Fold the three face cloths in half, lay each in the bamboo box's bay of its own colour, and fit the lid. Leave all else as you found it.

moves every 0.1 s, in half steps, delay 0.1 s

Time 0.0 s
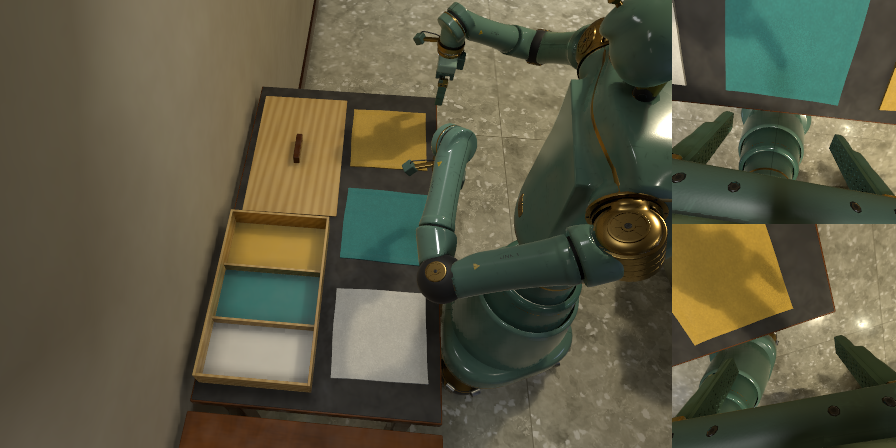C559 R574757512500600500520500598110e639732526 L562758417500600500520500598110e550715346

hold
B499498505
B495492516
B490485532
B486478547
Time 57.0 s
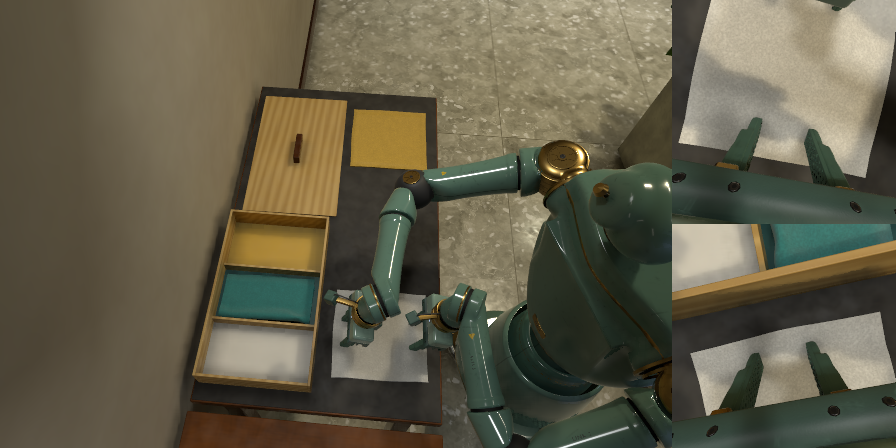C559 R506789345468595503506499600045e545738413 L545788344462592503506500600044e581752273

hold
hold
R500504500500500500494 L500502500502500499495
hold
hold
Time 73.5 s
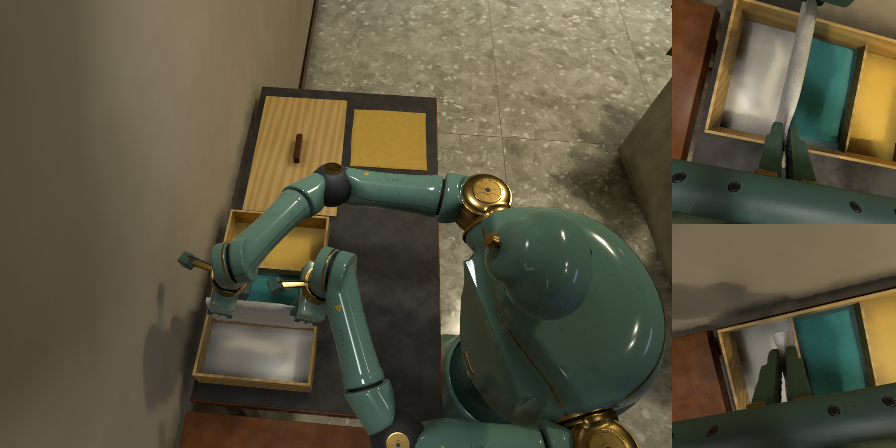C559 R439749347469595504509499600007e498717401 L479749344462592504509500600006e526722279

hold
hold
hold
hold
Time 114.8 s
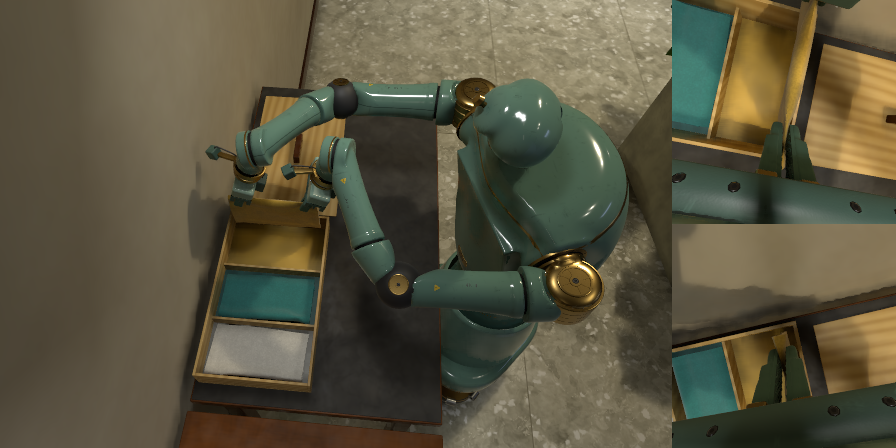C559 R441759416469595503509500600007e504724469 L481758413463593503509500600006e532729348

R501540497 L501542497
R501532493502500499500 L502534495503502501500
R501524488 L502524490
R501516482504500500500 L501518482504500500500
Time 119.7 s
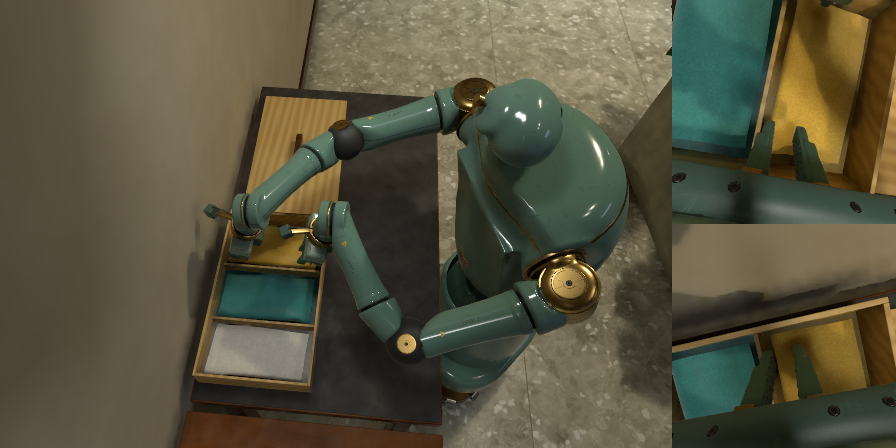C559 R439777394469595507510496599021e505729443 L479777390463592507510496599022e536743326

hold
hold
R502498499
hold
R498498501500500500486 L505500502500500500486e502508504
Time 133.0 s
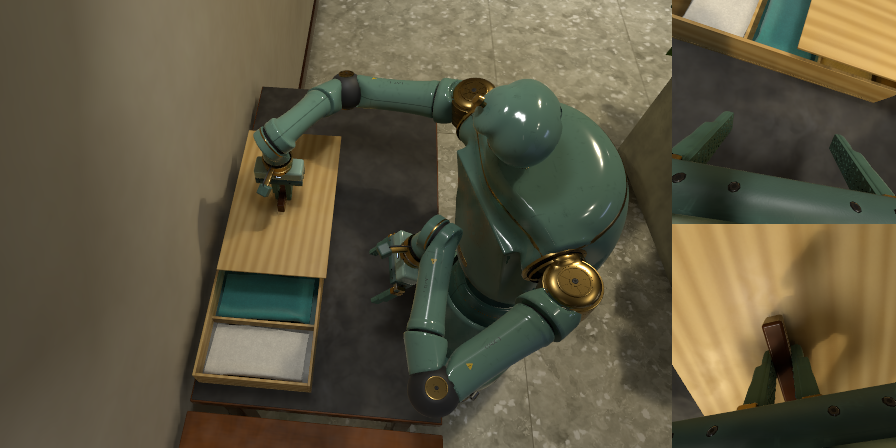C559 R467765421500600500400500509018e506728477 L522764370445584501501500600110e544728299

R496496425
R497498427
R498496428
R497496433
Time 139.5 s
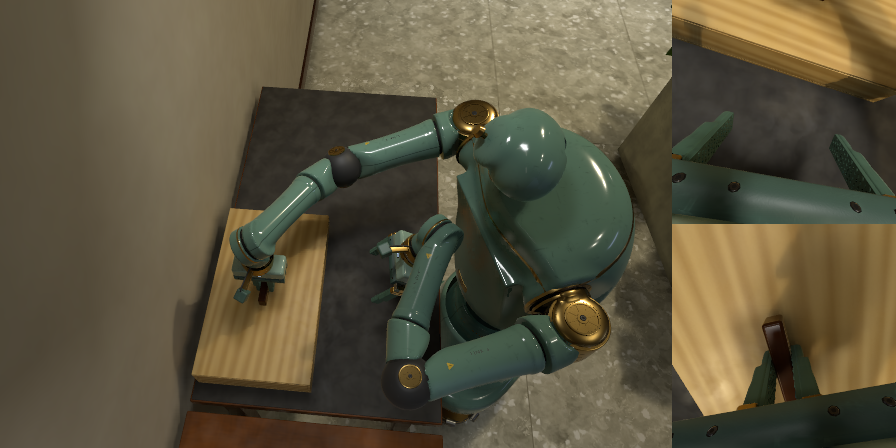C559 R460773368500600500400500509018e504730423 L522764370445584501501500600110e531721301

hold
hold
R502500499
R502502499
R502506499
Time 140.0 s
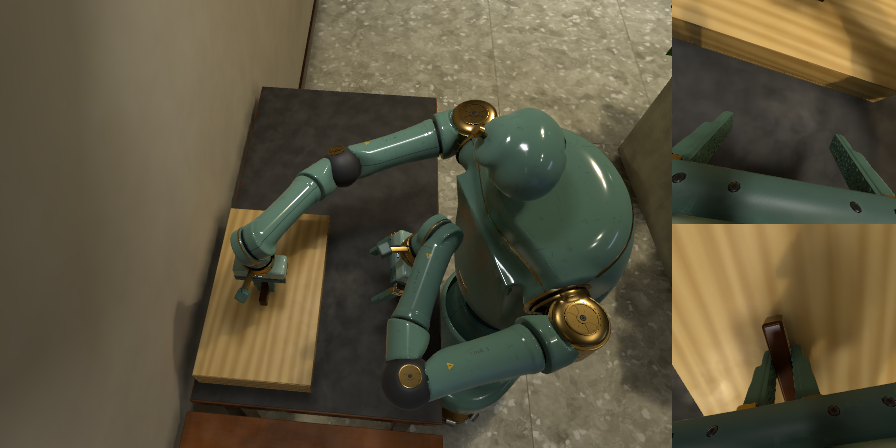C559 R460773368500600500400500509018e504731424 L522764371445584501501500600110e531721301

R502510499
R502512499
R502514499
R502516499
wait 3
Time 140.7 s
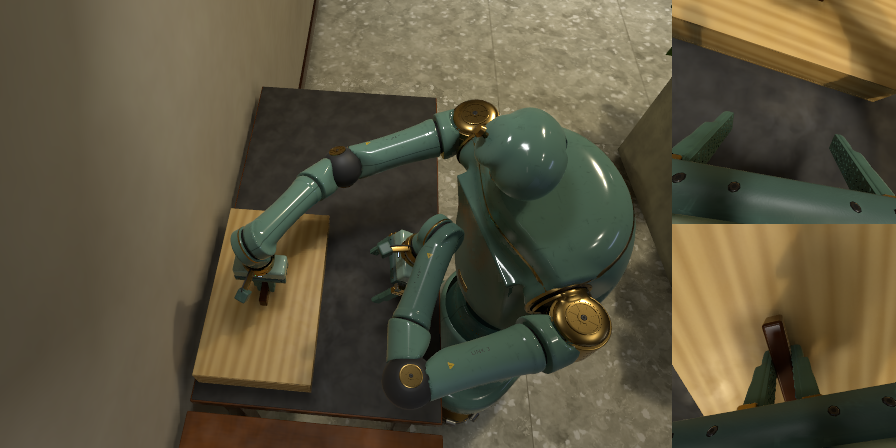C559 R460773368500600500400500509018e504731423 L522764371445584501501500600110e531721301

hold
R502510499
R502506499
R502500499
R502496499
R502492499
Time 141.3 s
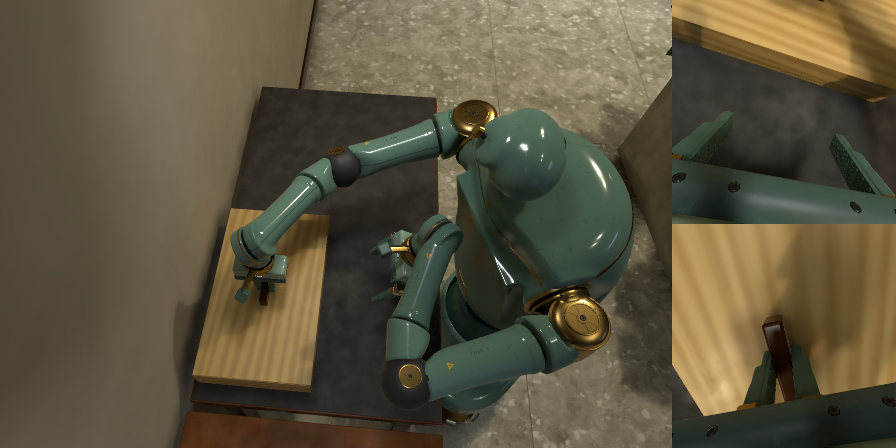C559 R460773367500600500400500509018e503731424 L522764370445584501501500600110e531721301

hold
hold
R500492500
hold
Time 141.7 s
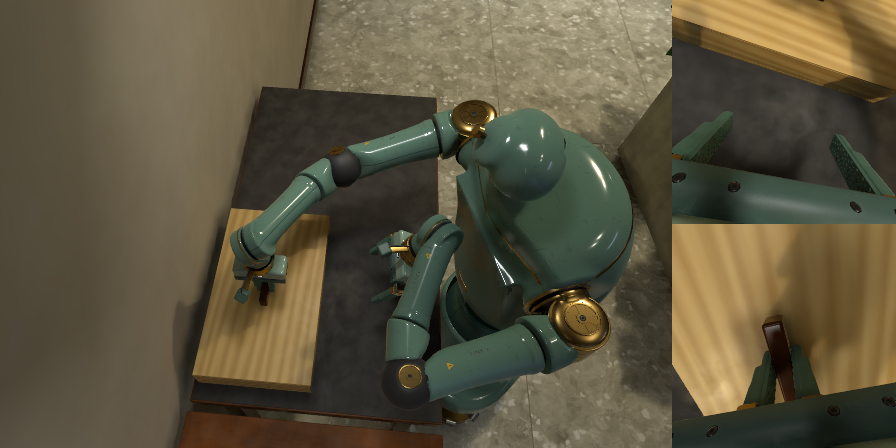C559 R460773367500600500400500509018e503730423 L522764370445584501501500600110e531721301

hold
hold
R503488501
R503482501
R501480502
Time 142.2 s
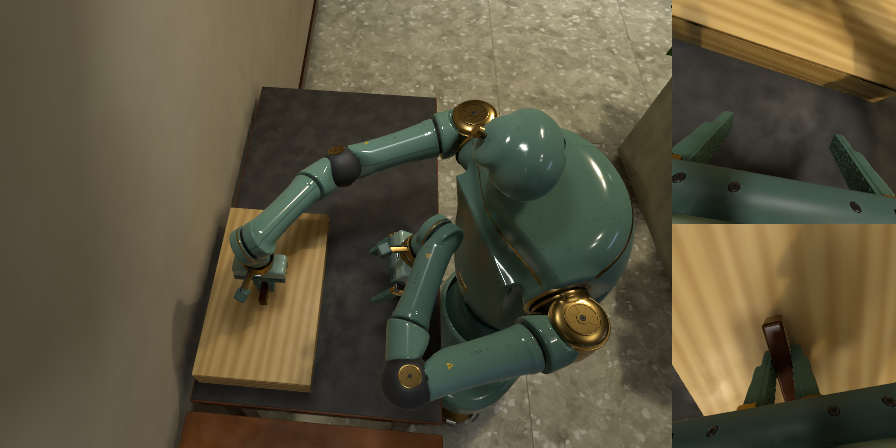C559 R460771367500600500400500509018e503729423 L522764370445584501501500600110e531721301

R502484499
R502488499
R502494499
R501500502
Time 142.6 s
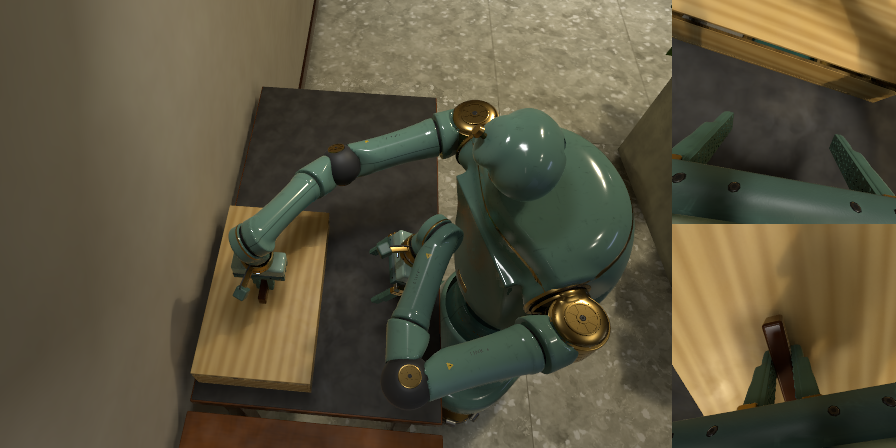C559 R460770367500600500400500509018e503728423 L522764370445584501501500600110e531721301

R503506501
R503508501
R502508499
R502506499
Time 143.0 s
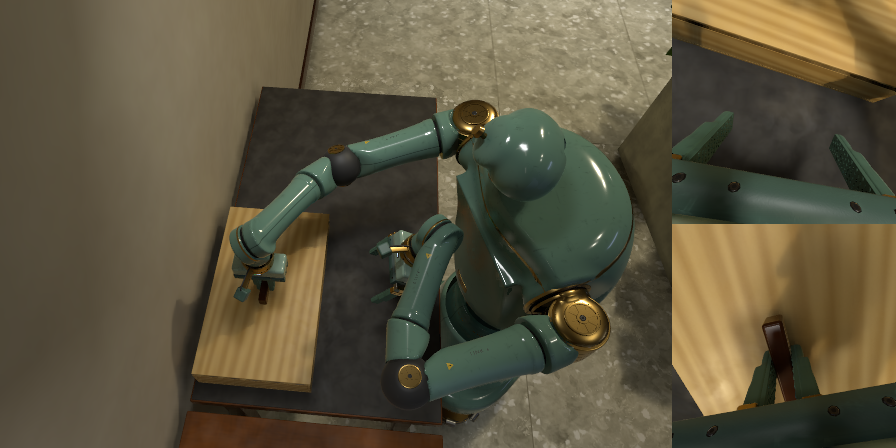C559 R460772367500600500400500509018e503730423 L522764370445584501501500600110e531721301

R503506501
R501506502
R501506502
R503510501
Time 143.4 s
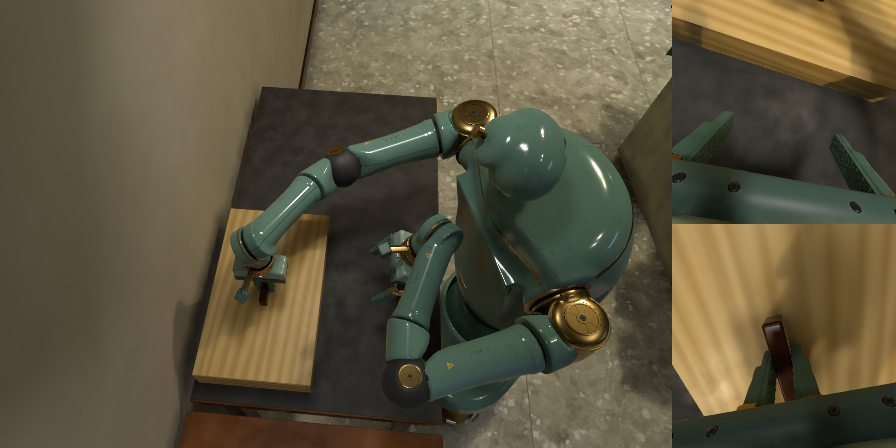C559 R460773367500600500400500509018e504730423 L522764371445584501501500600110e531721301

R503516501
R503520501
R503524501
R503528501
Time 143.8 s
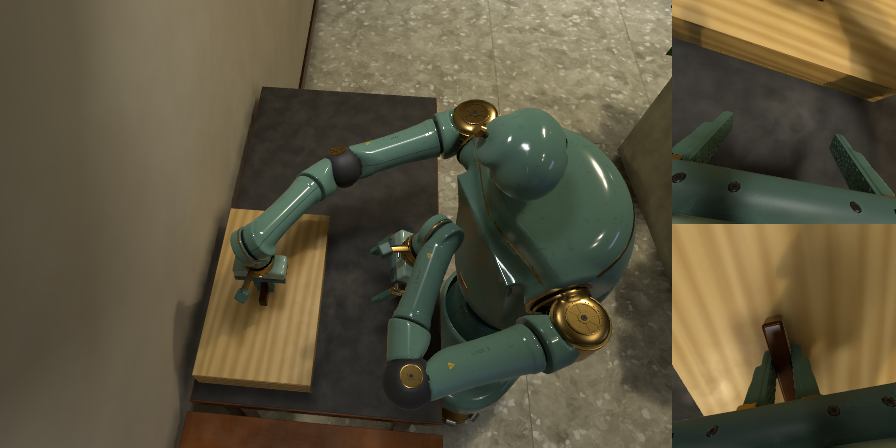C559 R460773367500600500400500509018e504730423 L522764371445584501501500600110e531721301

R503530501
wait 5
R503524501
R501516502
R503510501
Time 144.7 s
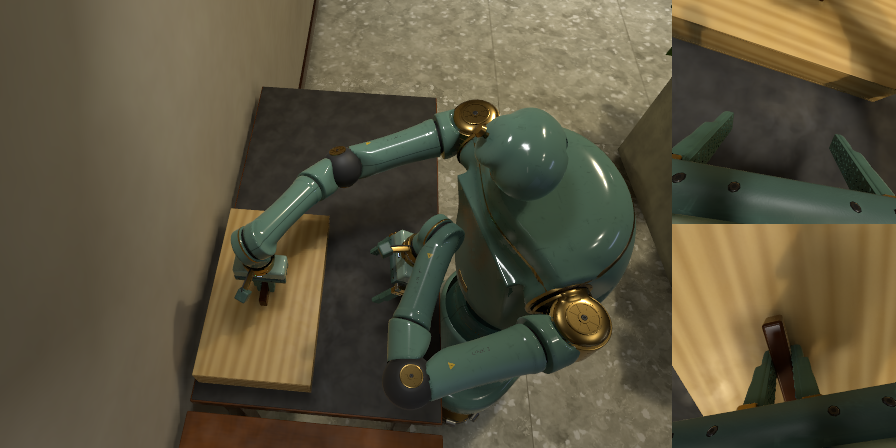C559 R460773367499600500400500509018e504731424 L522764371445584501501500600110e531721301

R503504501
R502498499
R502494499
R502492499
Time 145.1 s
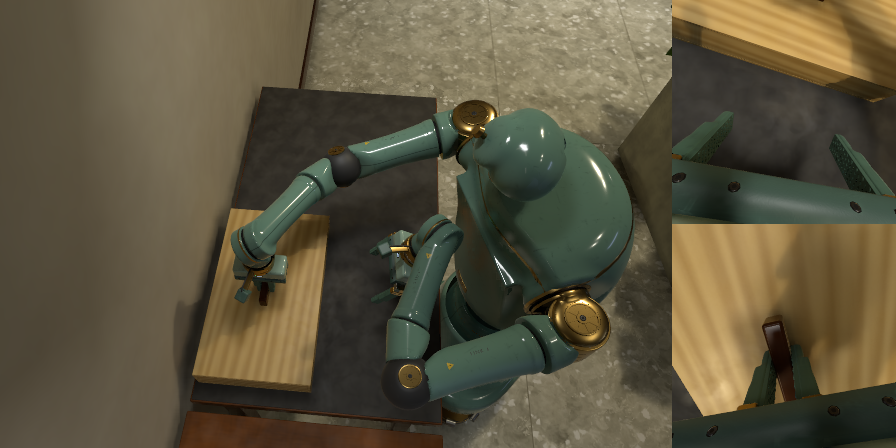C559 R460773367500600500400500509018e503731424 L522764371445584501501500600110e531721301

R503492501
hold
hold
hold
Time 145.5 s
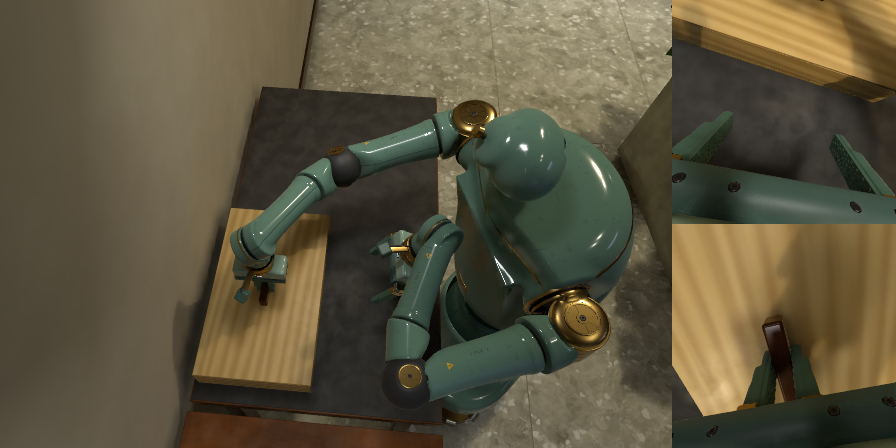C559 R460773367500600500400500509018e503730424 L522764370445584501501500600110e531721301

R502498499
R502500499
R500504500
R501506502
R501506502
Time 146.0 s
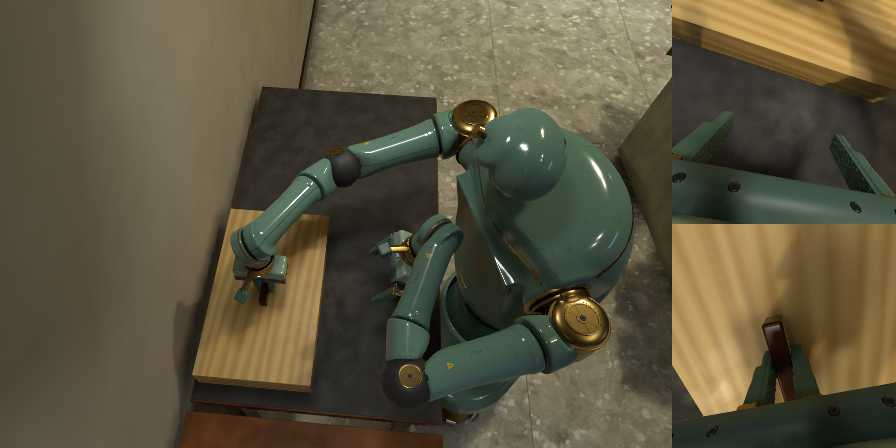C559 R460773367500600500400500509018e504731423 L522764370445584501501500600110e531721301

R501508502
hold
hold
R503504501
R503500501
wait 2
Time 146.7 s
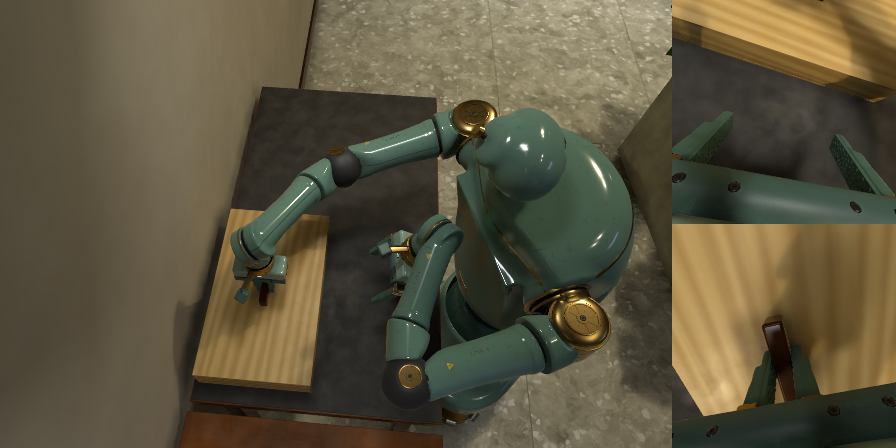C559 R460773367500600500400500509018e503731424 L522764370445584501501500600110e531721301

R503502501500500500526
hold
hold
hold
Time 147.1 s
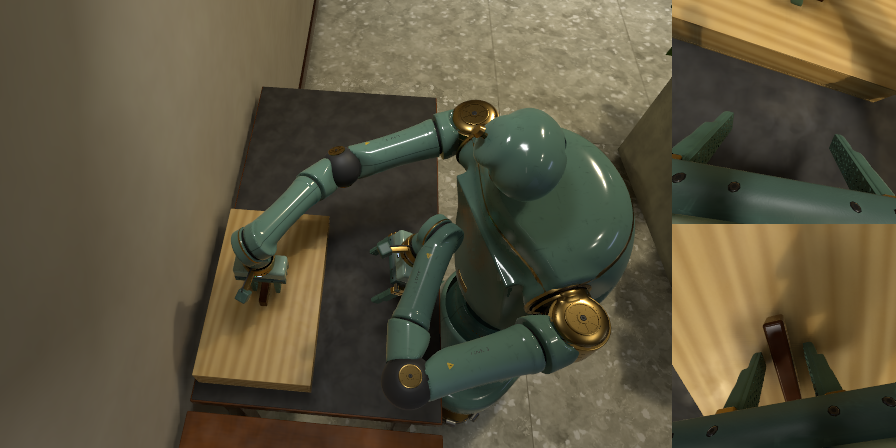C559 R460774367500600500400500509044e504731424 L522764370445584501501500600110e531721301

R500500500
R500492500
R501482502
R501474502
R501470502
R502470499
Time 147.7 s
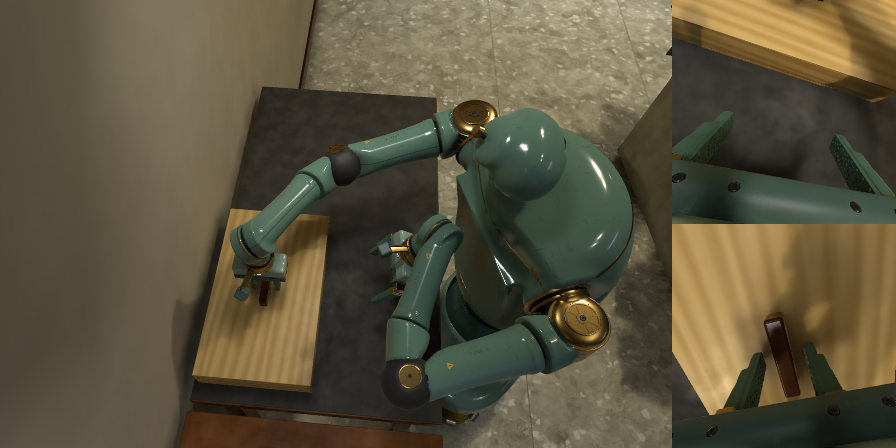C559 R460769368500600500400500509044e503728424 L522764371445584501501500600110e531721301

R502472499
R503472501
R504470505500500500507
R510470511
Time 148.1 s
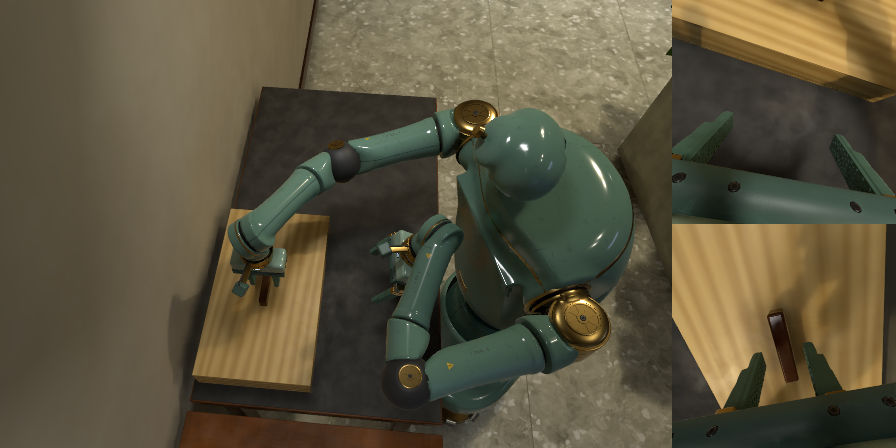C559 R460764368500600500400500509044e503724424 L522764370445584501501500600110e531721301

R515472517500500500506
R521476526500502500500
R522480529500506500507
R527482534502508499500
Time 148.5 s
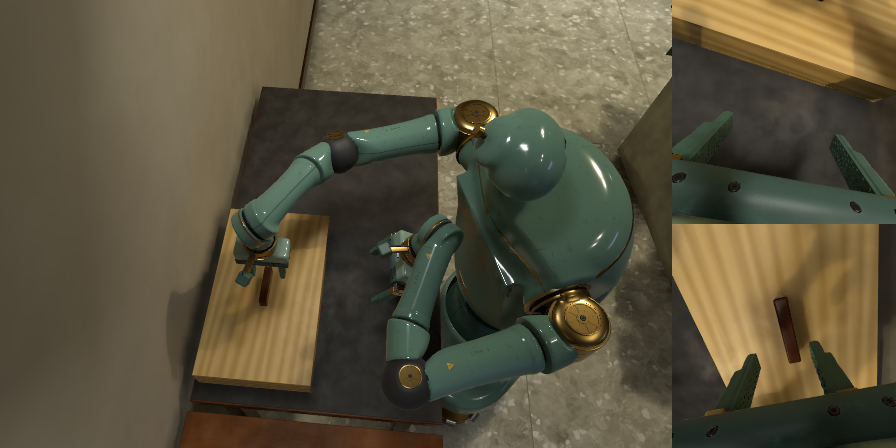C559 R464758372499600500401499511064e501722432 L522764370445584501501500600110e531721301

R531484538501508497507
R536486545499510498500
R540486552499510498506
R542486558502510499500
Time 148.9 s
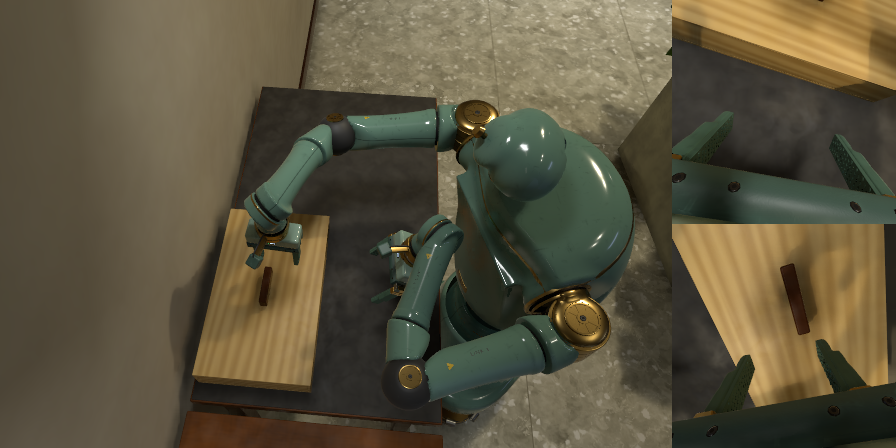C559 R470755380499600499401499517077e501720445 L522764370445584501501500600110e531721301

R546488560502508499507e506490570
R549490563501508497500
R553492566501510497506
R554492570501510497500
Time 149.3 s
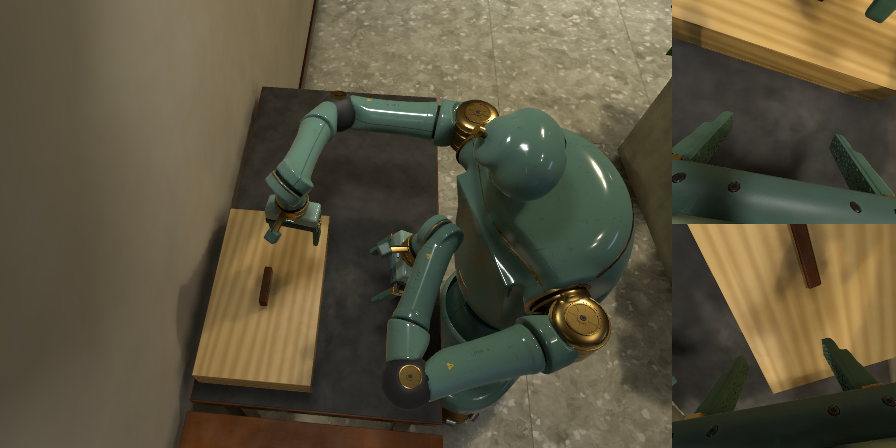C559 R480753393499600500403499523090e503717461 L522764370445584501501500600110e531721301

R555492571499508498507
R556492573499508498500
R558492572501508497507e532494573
R556496569501506497500
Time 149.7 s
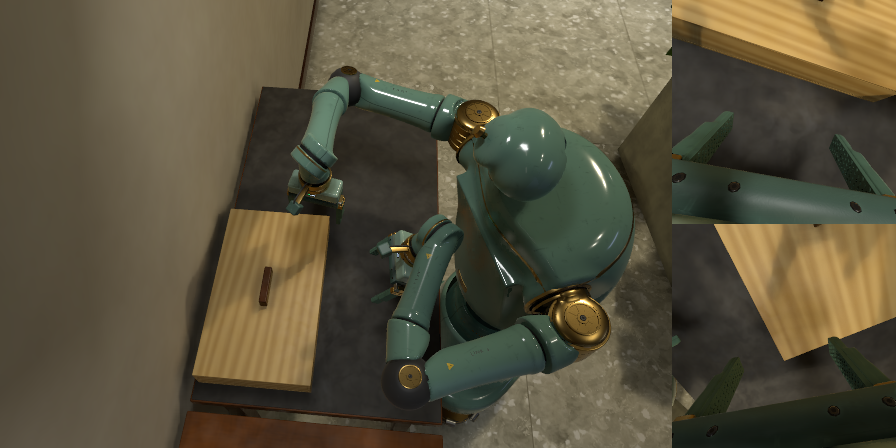C559 R492751408499600499404499529104e510715478 L522764371445584501501500600110e531721301

R554498568502506499506
R550498565502506499500
R547500558501506497500
R528500536
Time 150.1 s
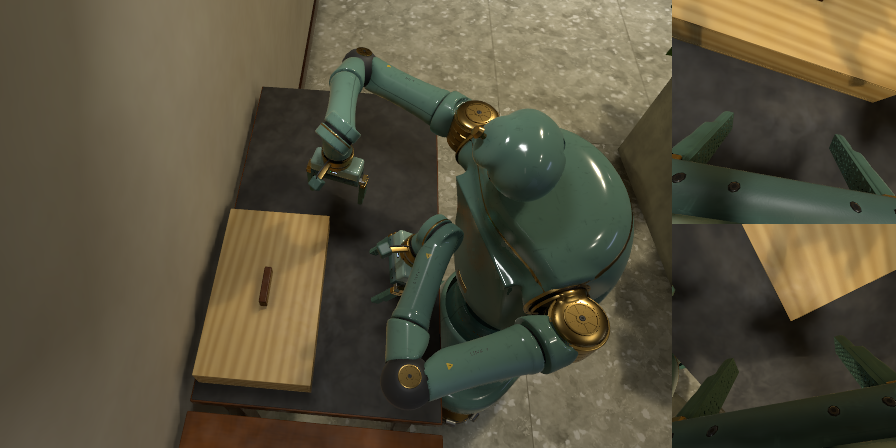C559 R504751422499600500406499533110e519714492 L522764371445584501501500600110e531721301

R510500513
hold
hold
hold
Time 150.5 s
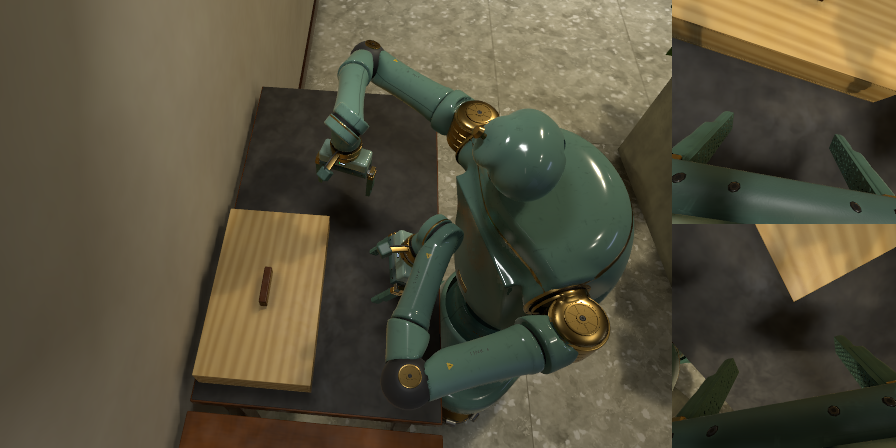C559 R506751425500600500406500534110e520714493 L522764370445584501501500600110e531721301

hold
hold
hold
hold
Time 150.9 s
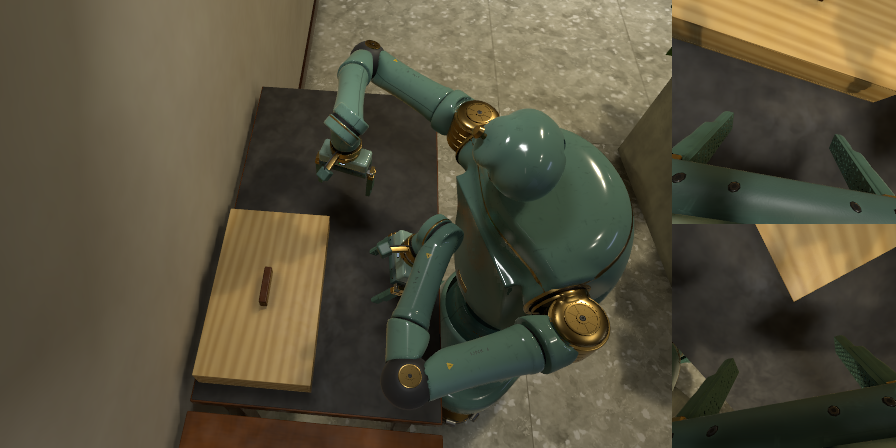C559 R506751425500600500406500534110e520714493 L522764371445584501501500600110e531721301

hold
hold
hold
hold
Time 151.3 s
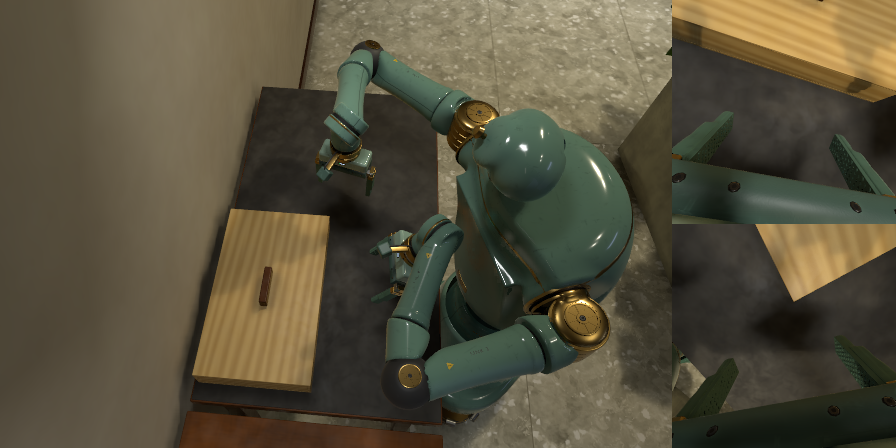C559 R506751425500600500406500534110e520714493 L522764371445584501501500600110e531721301

done
